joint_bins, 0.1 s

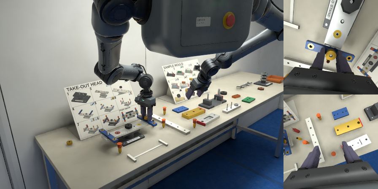R joints 4 76 -57 130 -8 -52 -92, 341 -305 195, 53 0 -85, 0 -100 0, 66. L joints 41 -3 -63 54 -74 -54 57, 422 -46 87, 0 1 -100, 94 35 0, 35. Torso joints 670. Base. Camera -585 478 618, 85 -42 -33, -45 -89 -3

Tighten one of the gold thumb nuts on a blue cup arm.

128 128 128 128 128 128 128 178 128 128 128 128 128 128 128 1 128 128 128 128
